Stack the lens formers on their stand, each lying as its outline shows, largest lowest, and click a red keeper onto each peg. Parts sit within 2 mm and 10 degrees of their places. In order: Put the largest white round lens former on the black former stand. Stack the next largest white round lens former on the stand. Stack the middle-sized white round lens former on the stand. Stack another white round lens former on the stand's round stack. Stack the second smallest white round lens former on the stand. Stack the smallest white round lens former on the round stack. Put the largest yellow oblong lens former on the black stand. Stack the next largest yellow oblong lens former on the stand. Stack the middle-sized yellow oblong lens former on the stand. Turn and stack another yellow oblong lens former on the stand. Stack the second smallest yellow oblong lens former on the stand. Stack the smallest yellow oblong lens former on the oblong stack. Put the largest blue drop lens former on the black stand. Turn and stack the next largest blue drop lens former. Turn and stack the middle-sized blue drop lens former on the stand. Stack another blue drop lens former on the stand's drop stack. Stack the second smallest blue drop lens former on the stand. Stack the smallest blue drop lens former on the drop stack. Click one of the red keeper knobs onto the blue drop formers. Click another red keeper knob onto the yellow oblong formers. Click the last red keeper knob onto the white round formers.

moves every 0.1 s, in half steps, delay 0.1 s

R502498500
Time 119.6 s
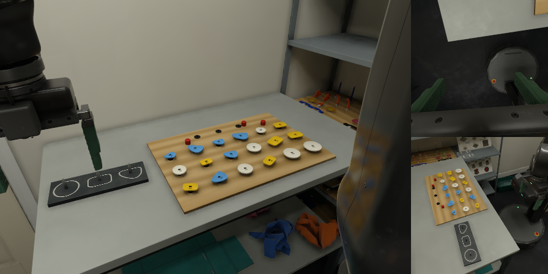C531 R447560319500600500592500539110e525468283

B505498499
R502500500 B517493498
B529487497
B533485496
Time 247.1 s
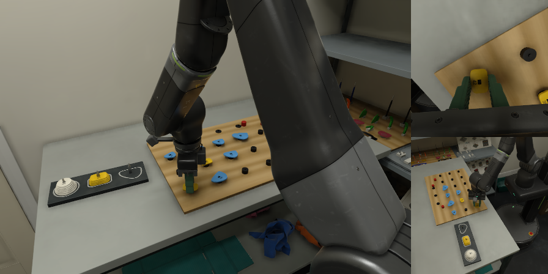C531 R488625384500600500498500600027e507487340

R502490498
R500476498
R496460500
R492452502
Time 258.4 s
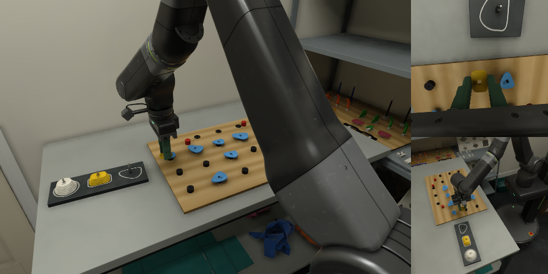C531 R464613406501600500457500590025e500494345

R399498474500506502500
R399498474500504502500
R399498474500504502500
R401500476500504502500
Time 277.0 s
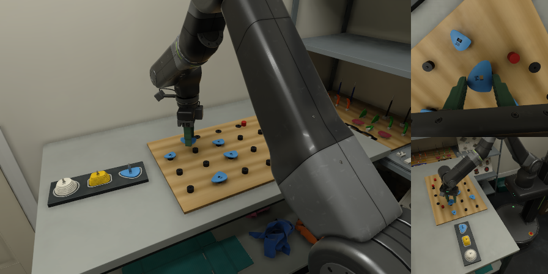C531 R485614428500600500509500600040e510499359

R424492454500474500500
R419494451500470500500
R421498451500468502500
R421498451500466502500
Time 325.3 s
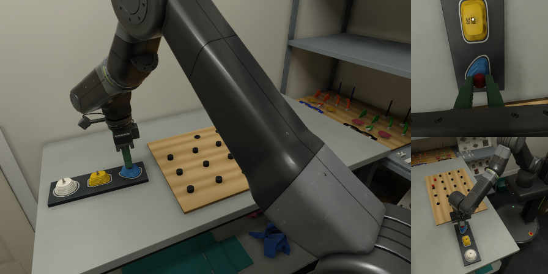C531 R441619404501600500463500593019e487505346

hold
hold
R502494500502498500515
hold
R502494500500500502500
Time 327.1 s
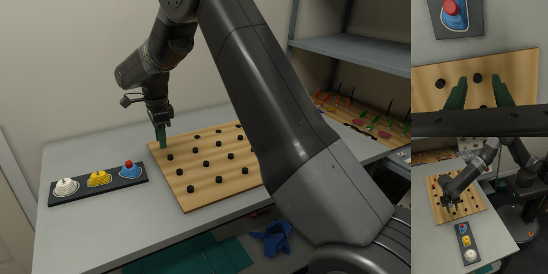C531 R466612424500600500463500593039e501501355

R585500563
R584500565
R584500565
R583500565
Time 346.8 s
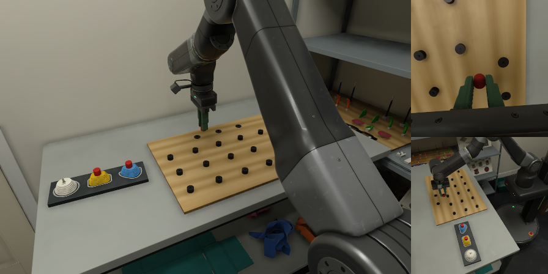C531 R491611442500600501463499593019e513503365

R407498441
R407498441
R409498443
R409498443
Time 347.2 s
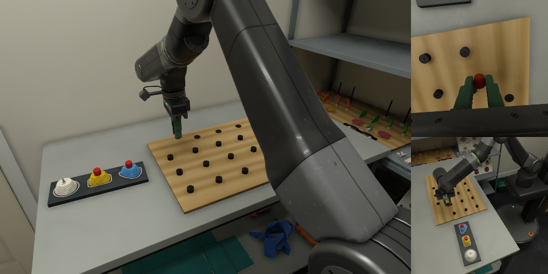C531 R470611429500600501463499593019e503502358

R407498443
R407498443
R409498443
R409498443
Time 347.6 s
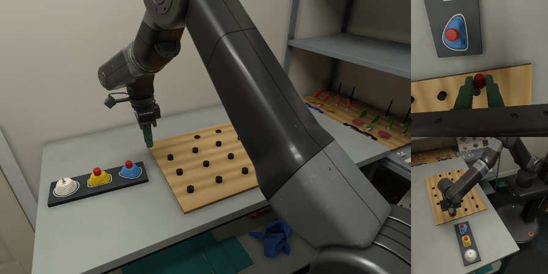C531 R452611418500600501463499593019e495503352

R409498443
R409500443
R409500443
R409498443
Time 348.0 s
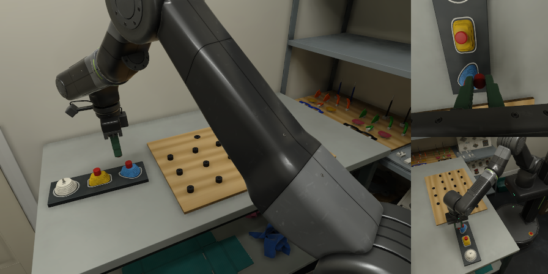C531 R431611406500600501463499593019e485506345

R409498443
R409498445
R415502447
R425506452
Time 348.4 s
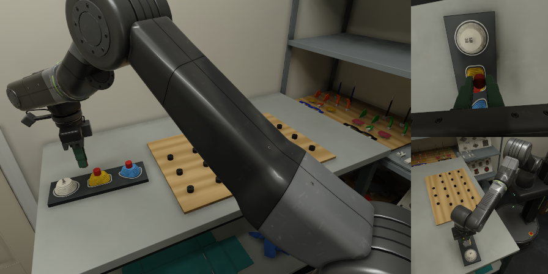C531 R408611393500600501463499593019e472515337

R446514463
R467516478
R486510491
hold
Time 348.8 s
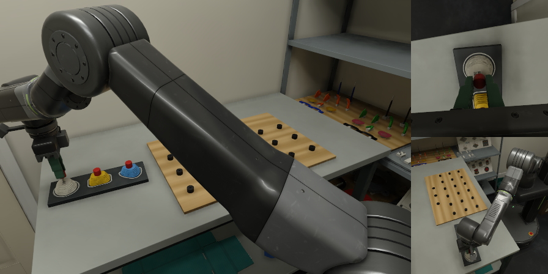C531 R399614387500600501463499593019e467520335

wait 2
R502498498
hold
R504498500
R506498500
hold
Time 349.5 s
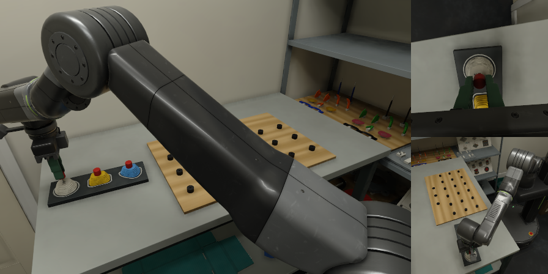C531 R399615387500600501463499593019e467520335

hold
hold
R502502500498500500500
R502510498
R502514498
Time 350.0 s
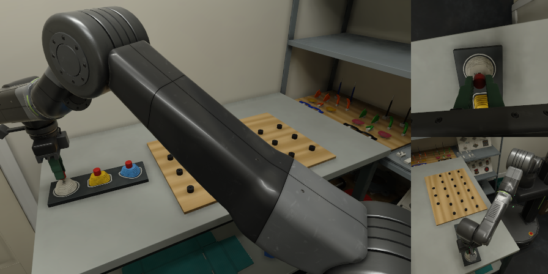C531 R399616387500600500463500593019e467521335

R502512498
R502510500
R502508500
R502508498
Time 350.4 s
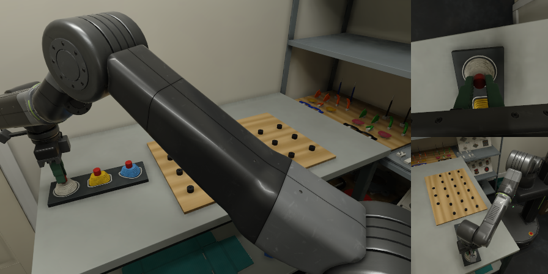C531 R399619387500600500463500593019e466522335

R502506498
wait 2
R502502498
R502498498
R502496498
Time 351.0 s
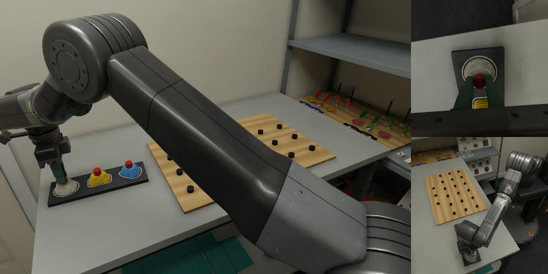C531 R399619387500600500463500593019e466522335

R502494498
hold
hold
R502494498500500500515
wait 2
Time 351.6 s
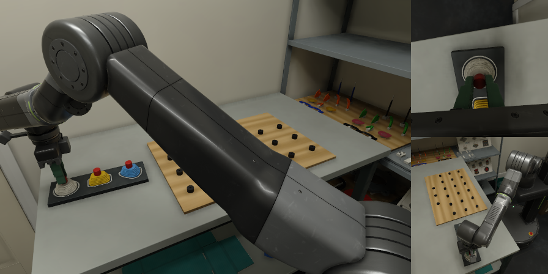C531 R399619387500600500463500593019e466522335

hold
hold
hold
R504488500
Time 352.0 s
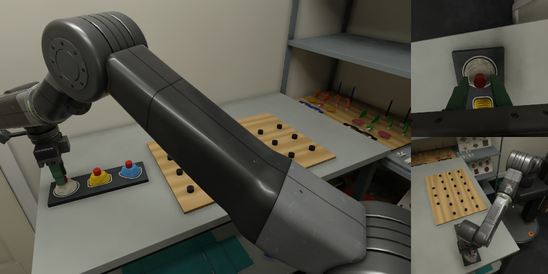C531 R399618387500600500463500593034e466522335

R504468500
R506444500500500502540
R512424501500500500540
R530414504500500500540
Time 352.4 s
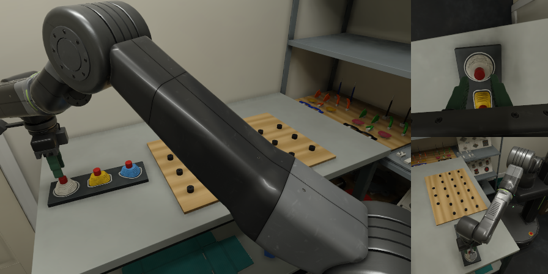C531 R400610387500600500463500593034e468518335

R552418507500500500540
R574430510500500500540
R586440511500500500538
R586448511
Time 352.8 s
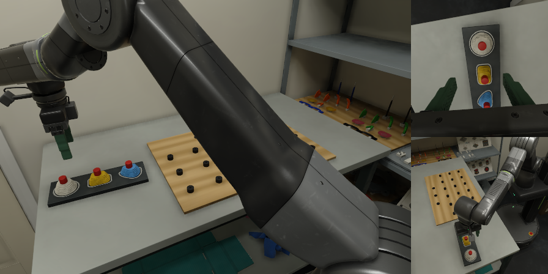C531 R415592389500600500463500593077e481501333

R582454511
R568462508
R550472505
R528484502
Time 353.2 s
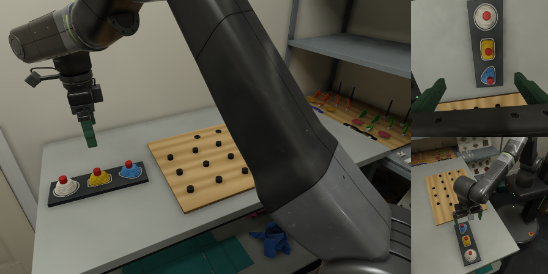C531 R429584391499600500463500593110e492492331

R512492501
hold
hold
hold
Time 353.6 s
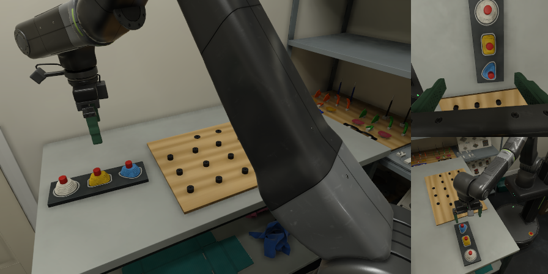C531 R430583391500600500463500593110e493491331

hold
hold
hold
hold
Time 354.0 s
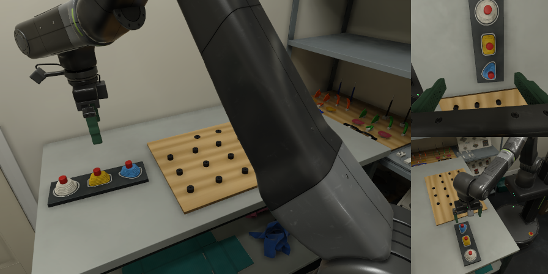C531 R430583391500600500463500593110e493491331

hold
hold
hold
hold
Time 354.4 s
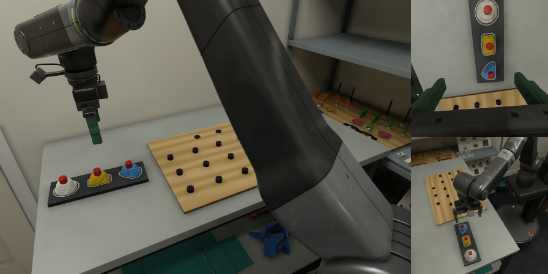C531 R430583391500600500463500593110e493491331

done
